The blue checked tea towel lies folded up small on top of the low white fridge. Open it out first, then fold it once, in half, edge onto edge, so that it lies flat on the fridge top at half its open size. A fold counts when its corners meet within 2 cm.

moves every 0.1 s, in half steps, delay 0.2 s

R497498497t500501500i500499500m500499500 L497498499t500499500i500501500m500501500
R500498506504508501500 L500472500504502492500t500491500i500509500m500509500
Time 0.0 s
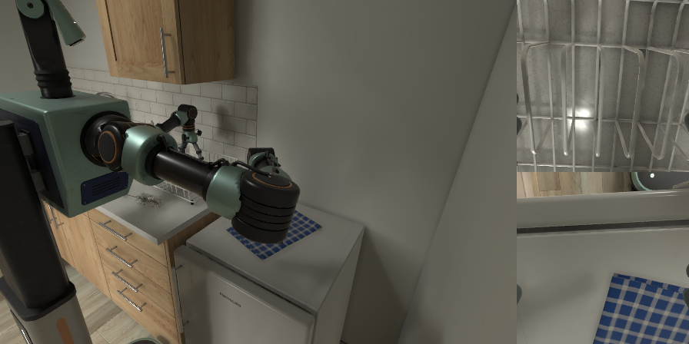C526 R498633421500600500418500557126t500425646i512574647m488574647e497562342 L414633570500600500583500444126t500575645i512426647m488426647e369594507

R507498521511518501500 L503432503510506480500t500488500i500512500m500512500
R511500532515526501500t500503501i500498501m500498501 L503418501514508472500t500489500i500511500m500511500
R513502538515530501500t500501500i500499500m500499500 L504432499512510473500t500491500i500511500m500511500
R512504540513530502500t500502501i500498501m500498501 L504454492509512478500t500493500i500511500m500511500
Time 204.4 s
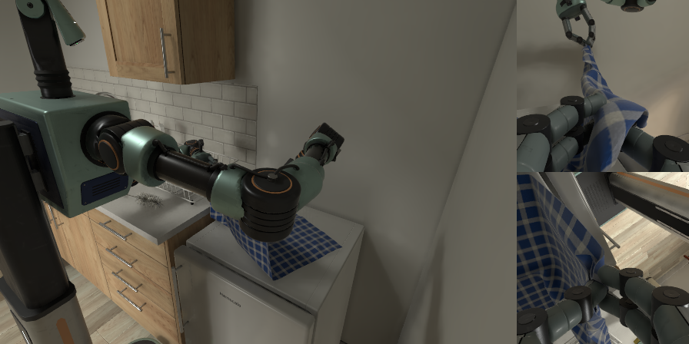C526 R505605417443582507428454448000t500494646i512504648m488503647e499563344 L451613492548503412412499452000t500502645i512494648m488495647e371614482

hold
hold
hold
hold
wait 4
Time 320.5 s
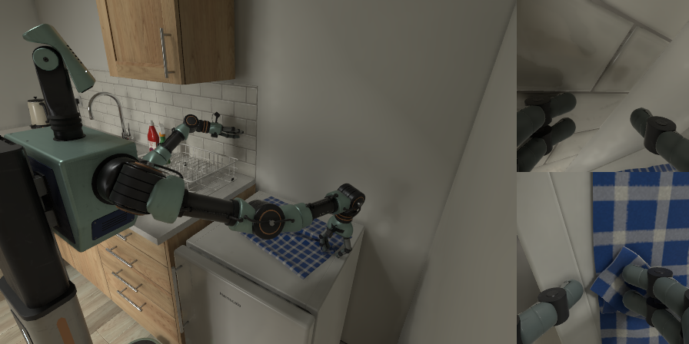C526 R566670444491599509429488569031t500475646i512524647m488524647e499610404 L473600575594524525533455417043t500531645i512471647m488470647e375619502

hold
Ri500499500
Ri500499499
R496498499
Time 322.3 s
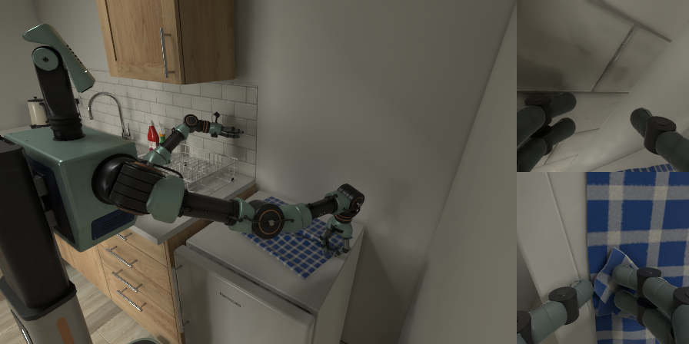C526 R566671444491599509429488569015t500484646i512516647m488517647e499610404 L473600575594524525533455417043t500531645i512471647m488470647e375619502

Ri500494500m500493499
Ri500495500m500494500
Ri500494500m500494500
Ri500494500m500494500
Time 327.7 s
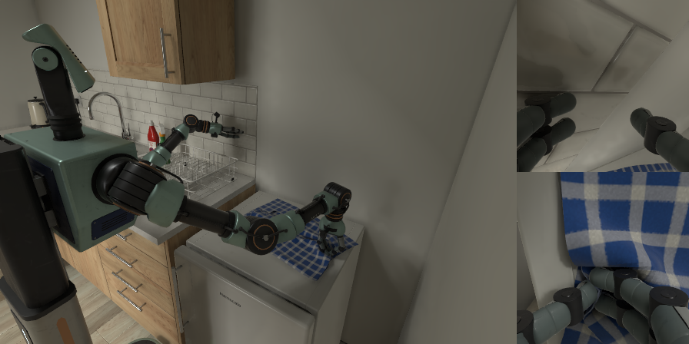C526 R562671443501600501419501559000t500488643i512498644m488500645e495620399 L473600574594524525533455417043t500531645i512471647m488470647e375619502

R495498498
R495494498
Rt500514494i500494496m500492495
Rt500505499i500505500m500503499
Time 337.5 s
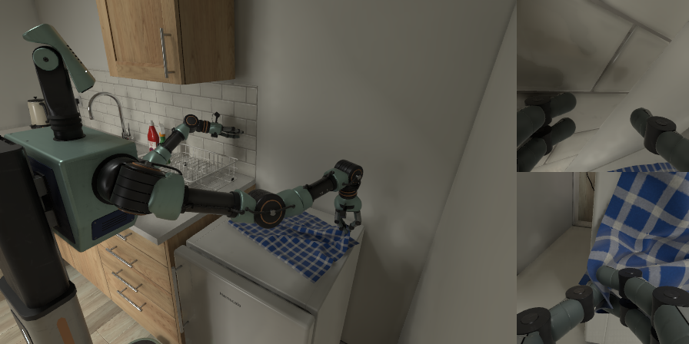C526 R580652452519598509410513541000t500495646i512503647m488503647e499605409 L473600574594524525534455417043t500531645i512471647m488470647e375619502

R520534514504480480500
R515538512502482482500i500481489
R511538509503486484500
R506538506503488484500
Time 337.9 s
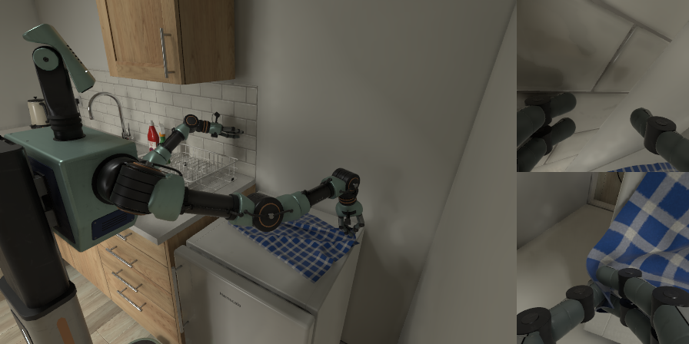C526 R586658456531594514408526528000t500495646i512503647m488503647e498608409 L473600575594525525533455417043t500531645i512471647m488470647e375619502

R504536505502490487500
R501522502
hold
R497498499501500497500
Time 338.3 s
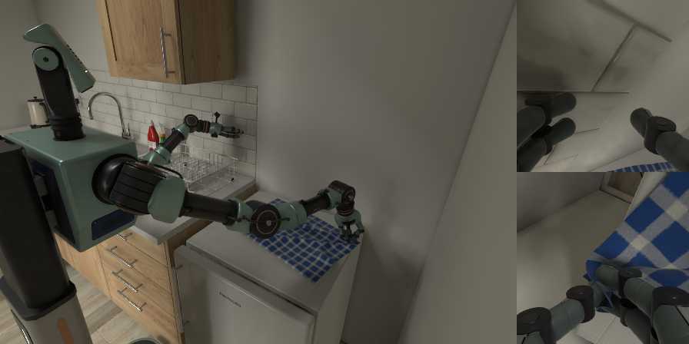C526 R588667458539590519408535520000t500496646i512503647m488503647e496613407 L473600574594525525533455417043t500531645i512471647m488470647e375619502

hold
R495496498
hold
hold
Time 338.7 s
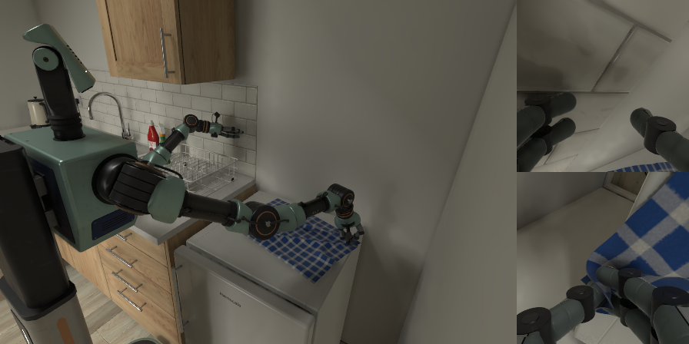C526 R589668458540590519409536520000t500496646i512503647m488503647e496614407 L473600575594524525533455417043t500531645i512471647m488470647e375619502

hold
hold
R497496499
R497494499
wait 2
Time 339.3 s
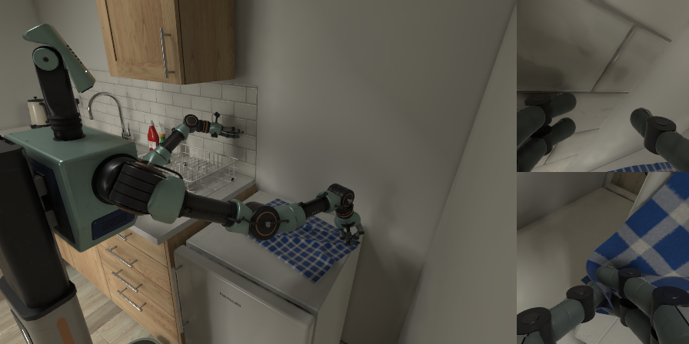C526 R589668458540590519409536520000t500496646i512503647m488503647e496614407 L473600575594524525533455417043t500531645i512471647m488470647e375619502

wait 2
R499494498t500523486i500482490m500481490
R503492497t500515491i500489493m500488493
R503492497500500500500t500497498i500505498m500504498
R503494497t500498499i500503499m500502499
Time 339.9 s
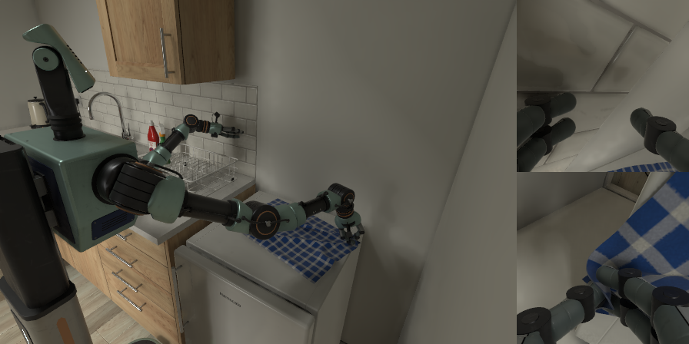C526 R589667458540590519409536520000t500496646i512503647m488503647e496613407 L473600574594524525533455417043t500531645i512471647m488470647e375619502

R503494497t500488500i500511500m500511500
R501494497t500492500i500506500m500507500
R501494497t500486500i500513500m500513500
R501492497t500496500i500504500m500504500
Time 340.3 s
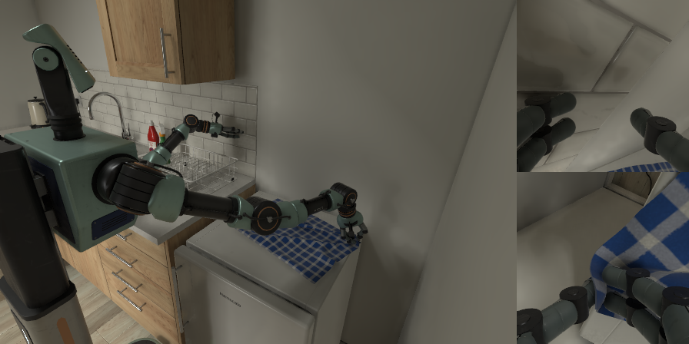C526 R591667458539590519409536520003t500489645i512510646m488509646e497611409 L473600575594524525533455417043t500531645i512471647m488470647e375619502

R501494497t500491500i500510500m500510500
R501494496t500496500i500505500m500504500
R501492497t500492500i500509500m500509500
hold
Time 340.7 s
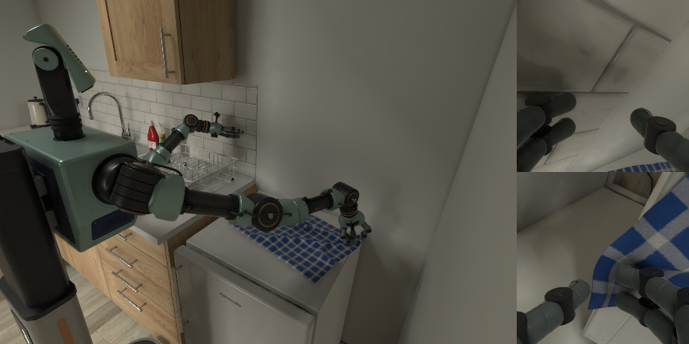C526 R592667458540590519409536520019t500481645i512517646m488517646e498608410 L473600574594524525533455417043t500531645i512471647m488470647e375619502

hold
R495496498t500498500
hold
hold
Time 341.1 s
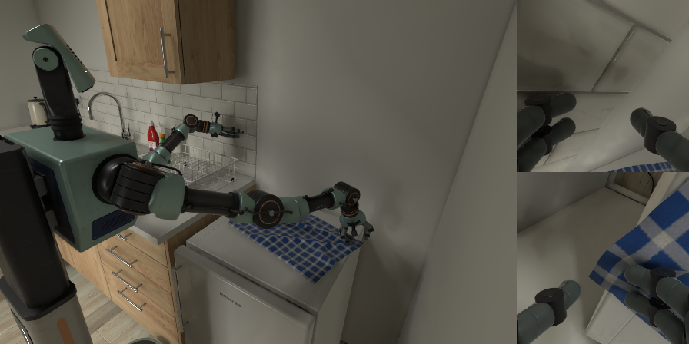C526 R593666458540590519409536520034t500474645i512525646m488525646e498606410 L473600575594524525533455417043t500531645i512471647m488470647e375619502

hold
hold
hold
R492496496
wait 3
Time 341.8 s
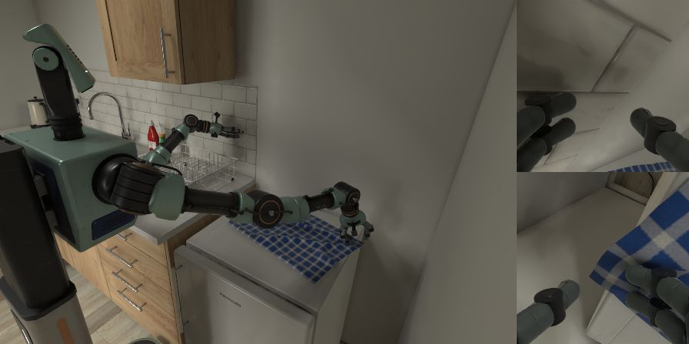C526 R593666457540590519409536520036t500473645i512526646m488526646e498607410 L473600575594524525533455417043t500531645i512471647m488470647e375619502

R492462496t500495500i500505500m500505500
R486434496
R480432496501506502500t500493500i500508500m500507500
R475452500503512508500t500495500i500505500m500505500
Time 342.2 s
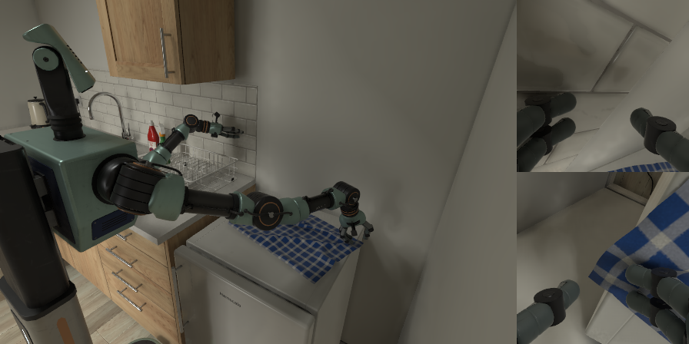C526 R592664457540590519409536520037t500472645i512527647m488527646e498608409 L473600575594525525534455417043t500531645i512471647m488470647e375619502

R467466507502520512500
R456476513503528516500
R440480523504532518500
R431482528506532517500
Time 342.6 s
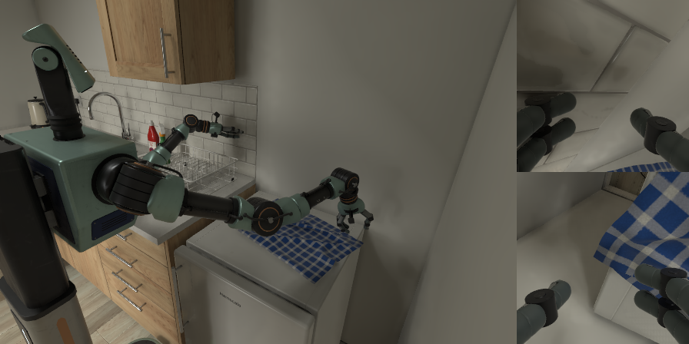C526 R588653457537591517409532528051t500465645i512533647m488533646e498610407 L473600574594524525533455417043t500531645i512471647m488470647e375619502

R423484533506530517500
R416486537505530520500
R414486540505530520500
R413488543504532518500
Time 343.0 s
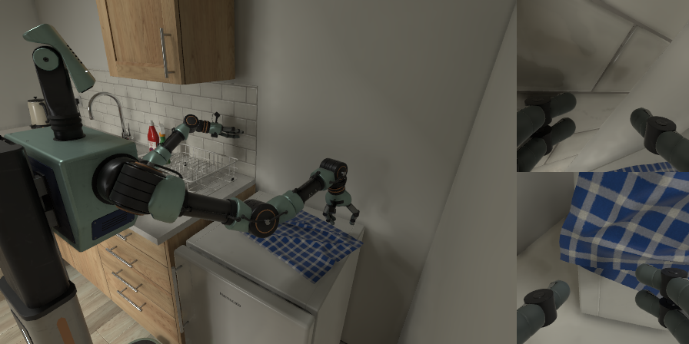C526 R575650463529595513415519549052t500465645i512534647m488534646e495614410 L473600575594524525534455417043t500531645i512471647m488470647e375619502

R414492544504532518500
R416494546504532518500
R425496545503530516500
R428498548501532515500
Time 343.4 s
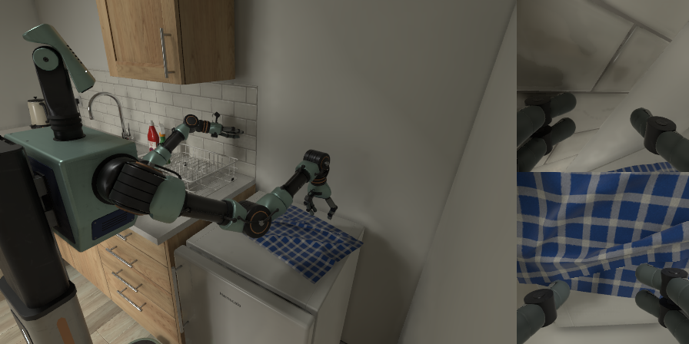C526 R557648473519598511427507568052t500465645i512534647m488534646e490618415 L473600575594525525533455417043t500531645i512471647m488470647e375619502

R428500550498534511500
R425500553497534510500
R422502556497534510500
R427506553495534510500
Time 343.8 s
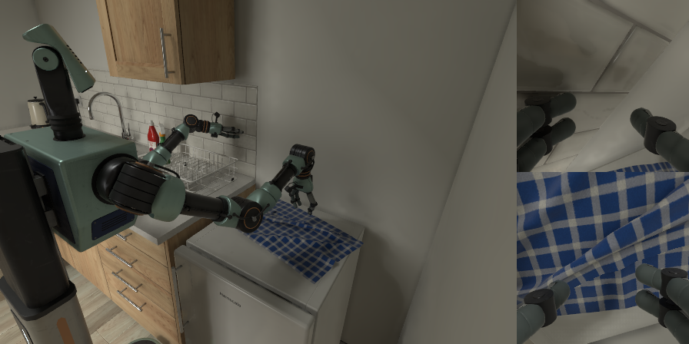C526 R541648483512599508445500583052t500465645i512534647m488534646e483619424 L473600575594524525534455417043t500531645i512471647m488470647e375619502

R427510553495534510500
R431510551497534510500
R435512546497534510500
R440516540497532510500
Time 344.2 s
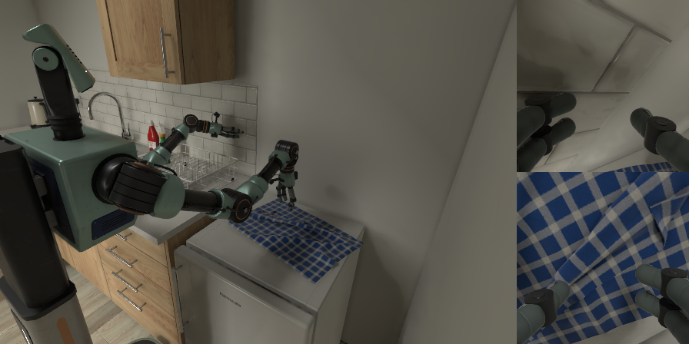C526 R526650495506600503467499595052t500465645i512534647m488534646e475617434 L473600575594524525534455417043t500531645i512471647m488470647e375619502

R448530533498530505500
R458540525501524502500
R473530514502514499500
hold
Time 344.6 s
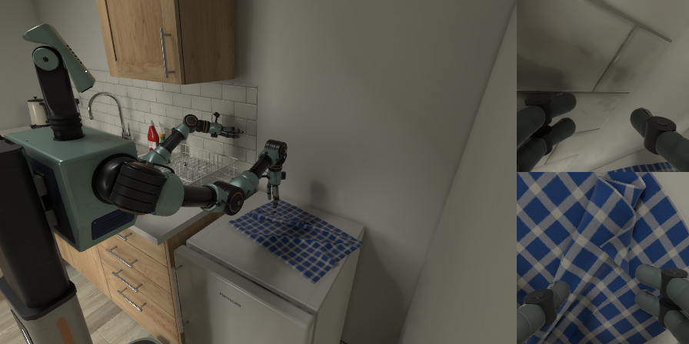C526 R513655504500600499491501600052t500465645i512534647m488534646e469615441 L473600575594524525534455417043t500531645i512471647m488470647e375619502

R499498498
hold
R499502498
R498522501
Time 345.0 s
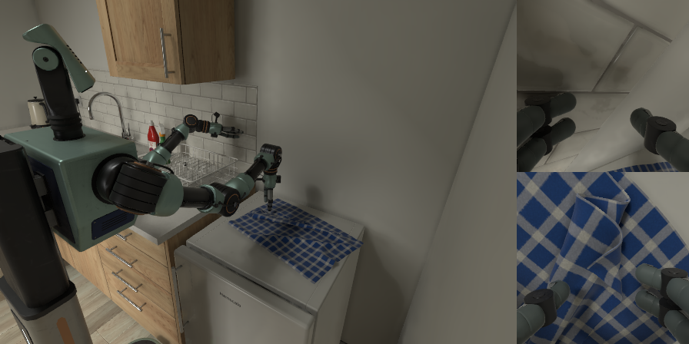C526 R510659506501600500497500600052t500465645i512534647m488534646e467617441 L473600575594524525533455417043t500531645i512471647m488470647e375619502

R498542501
R497542499
R499532496
R499520496
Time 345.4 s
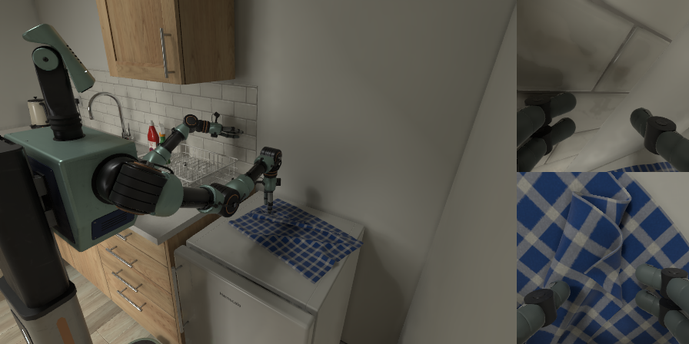C526 R510662507500600500497500600052t500465645i512534647m488534646e466618441 L473600575594524525533455417043t500531645i512471647m488470647e375619502

R497512497
R497504499
hold
R499498498
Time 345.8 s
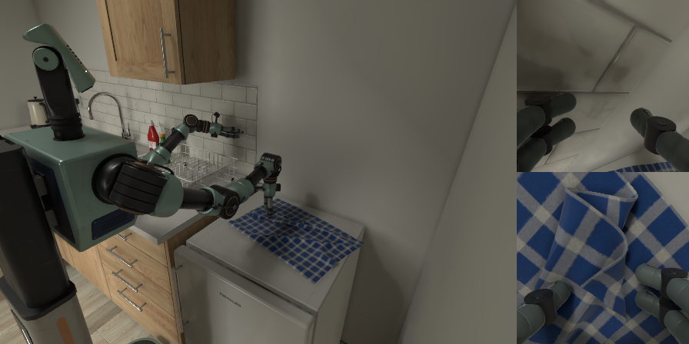C526 R510669507500600500497500600052t500465645i512534647m488534646e466619440 L473600575594524525533455417043t500531645i512471647m488470647e375619502

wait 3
R499498498
R501498497
hold
hold
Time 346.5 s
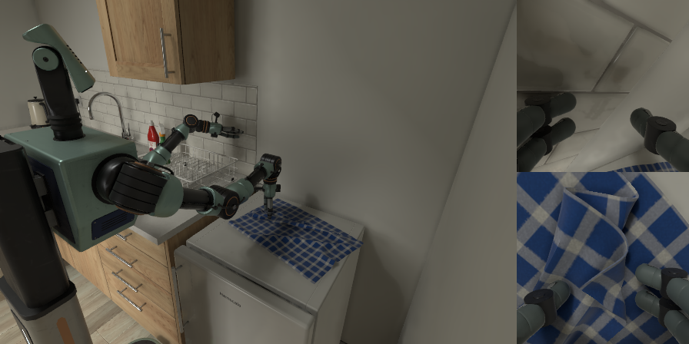C526 R510670507500600500497500600052t500465645i512534647m488534646e466619440 L473600575594524525533455417043t500531645i512471647m488470647e375619502

hold
R495484498t500502500i500499500m500499500
R494472500t500507499i500495499m500495499
R495476510t500501500i500499500m500499500
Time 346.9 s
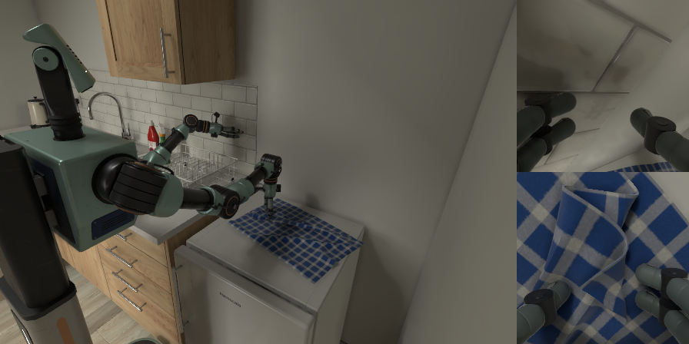C526 R511669507500600500497500600052t500465645i512534647m488534646e466619440 L473600575594524525533455417043t500531645i512471647m488470647e375619502

R496488520t500508498i500493499m500493499
R496500518t500502501i500498501m500498501
R495506510t500504501i500496501m500496501
R497510503t500503501i500496501m500496501
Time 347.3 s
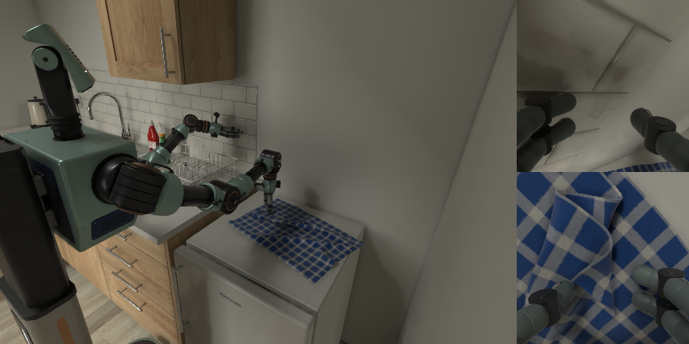C526 R510666510500600500497500600042t500470644i512530646m488530646e466616442 L473600575594524525533455417043t500531645i512471647m488470647e375619502

R498512501t500504499i500496499m500496499
R497510499t500512497i500491498m500491498
R497506499t500503499i500497499m500498499
R498502501t500508498i500493499m500494499
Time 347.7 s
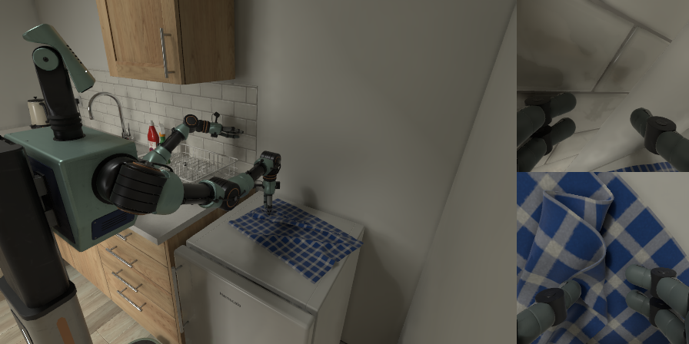C526 R510668511501600500497500600035t500474645i512526647m488526647e467613444 L473600575594524525533455417043t500531645i512471647m488470647e375619502

R497498503t500497502i500501501m500500501
R497498503t500503500i500497500m500497500
R497498503t500499502i500499501m500499501
Rt500502501i500496501m500496501
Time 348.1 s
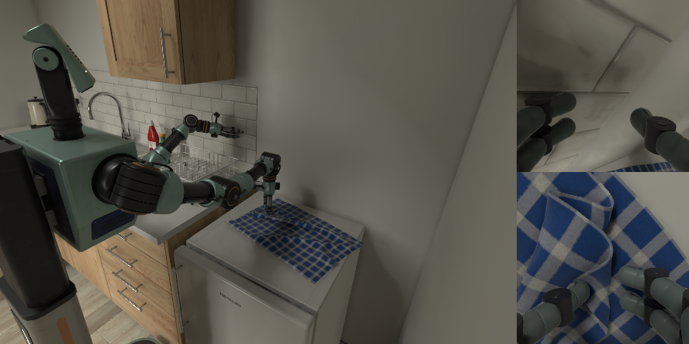C526 R510670512500600500497500600022t500481644i512520646m488521646e467612444 L473600575594524525533455417043t500531645i512471647m488470647e375619502

R498498501t500503501
R499498503t500504500i500495500m500495500
R497498503t500503499i500497499m500497499
Rt500509497i500492498m500493498
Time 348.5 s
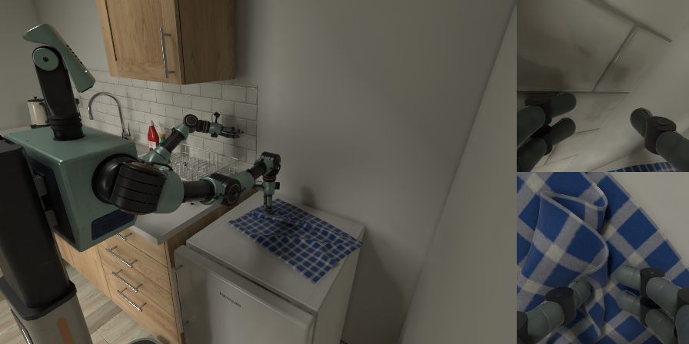C526 R510670513500600500497500600019t500482646i512518647m488518647e467610445 L473600575594524525533455417043t500531645i512471647m488470647e375619502

Rt500502499i500498499m500498499
Rt500506498i500495499m500495499
Rt500496502i500502501m500501501
hold
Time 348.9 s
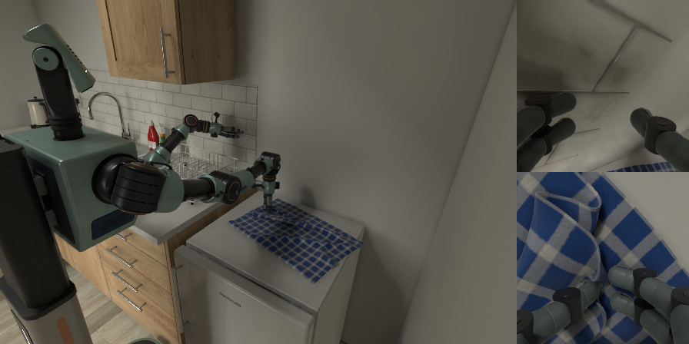C526 R510670514501600500497500600006t500488643i512512645m488512645e467609446 L473600575594524525533455417043t500531645i512471647m488470647e375619502

Rt500496502i500503501
hold
hold
Rm500501500
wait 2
R497498492t500502500i500499500m500499500
R496498489t500507497i500495498m500495498
R498500488t500505500i500495500m500496500
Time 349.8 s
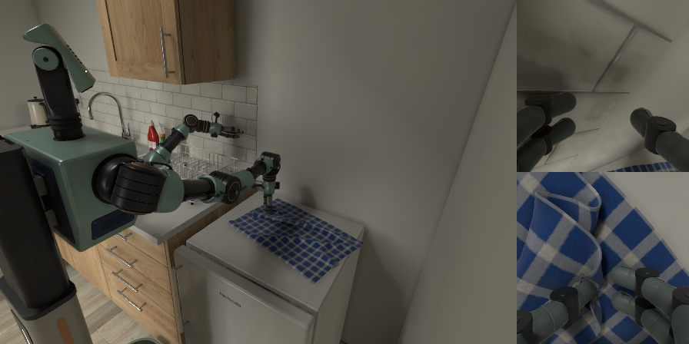C526 R510670514501600500497500600013t500485646i512514646m488514646e467609446 L473600575594524525533455417043t500531645i512471647m488470647e375619502

R498498488t500504500m500496500
R497498491t500502501i500497501
R497498492t500504501i500496501m500496501
Rt500504500i500495500
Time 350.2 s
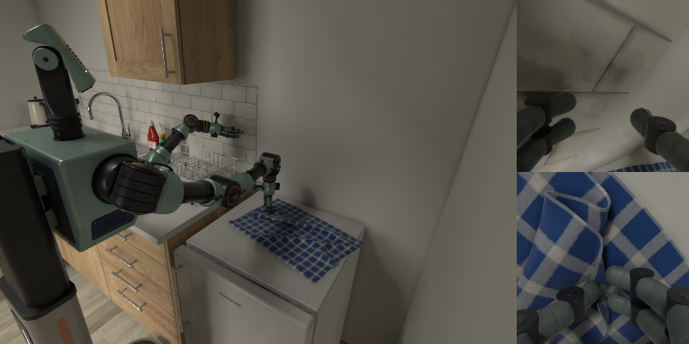C526 R510670512501600500497500600003t500490645i512510646m488510646e467612444 L473600575594524525533455417043t500531645i512471647m488470647e375619502

Rt500505500i500495500m500496500
Rt500505500i500494500m500494500
Rt500506499i500493499
Rt500502499m500494500
Rt500509496i500491496m500494497
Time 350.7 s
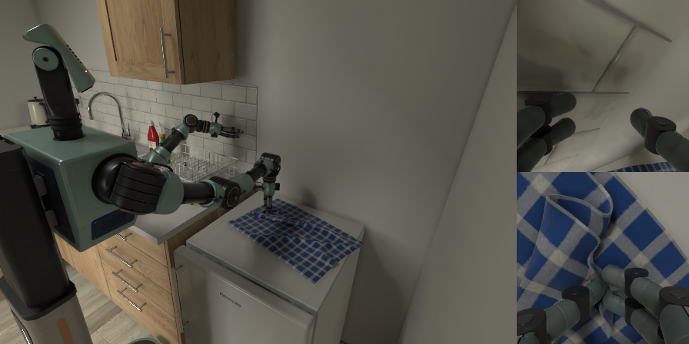C526 R510670512500600500497500600000t500493646i512508648m488507647e467613444 L473600575594524525533455417043t500531645i512471647m488470647e375619502

Rt500519490i500484492m500487493
R497496497t500527485i500478489m500482490
R497494497t500527484i500477488m500483490
R499488496m500484491
R500480494m500488493
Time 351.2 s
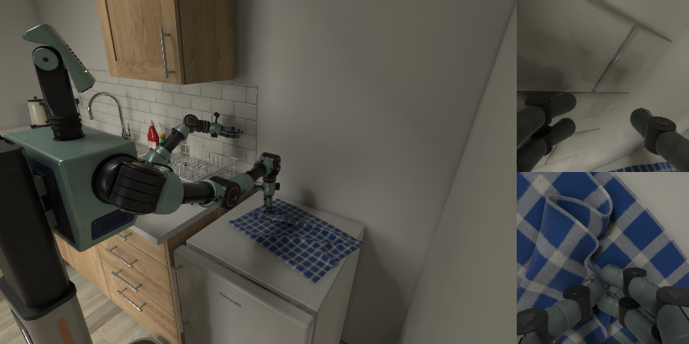C526 R510670512501600500497500600000t500493647i512507648m488502646e467613444 L473600575594524525533455417043t500531645i512471647m488470647e375619502

R501468496
R499462496
R499468496t500523486
hold
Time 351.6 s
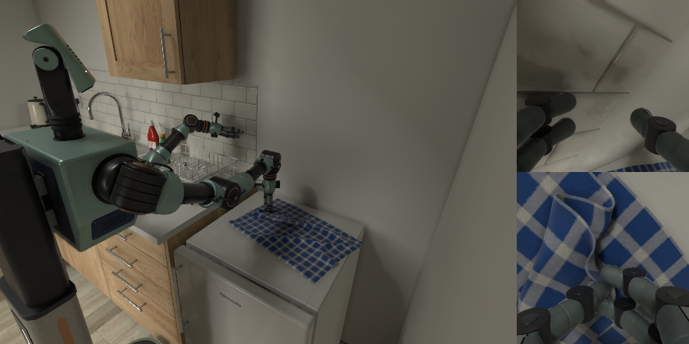C526 R510666511501600500497500600000t500496646i512507648m488497644e467613444 L473600575594524525533455417043t500531645i512471647m488470647e375619502

hold
hold
hold
hold
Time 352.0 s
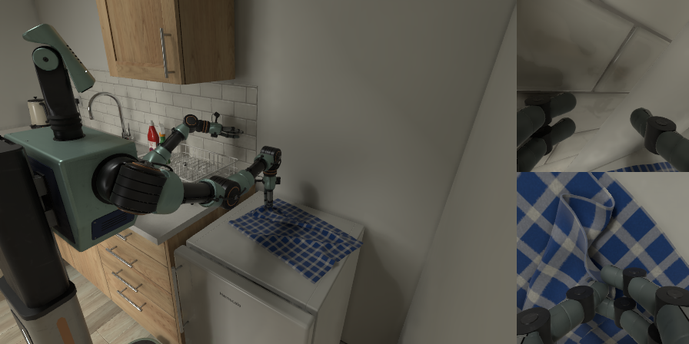C526 R510663511501600500497500600000t500496646i512507648m488497644e467612444 L473600575594524525533455417043t500531645i512471647m488470647e375619502

R502476499
R506454500
R510448503
R509460508
R508474512502500499500
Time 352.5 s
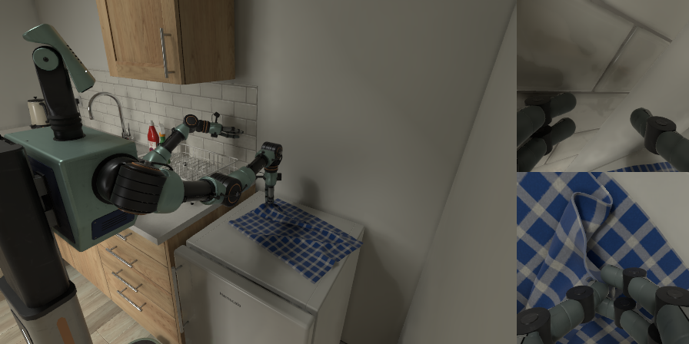C526 R512657512501600500497500600000t500496646i512507648m488497644e468610445 L473600575594524525533455417043t500531645i512471647m488470647e375619502

R509484514505500496500
R513492519511500494500
R515498525516500490500
R517502530519500487500
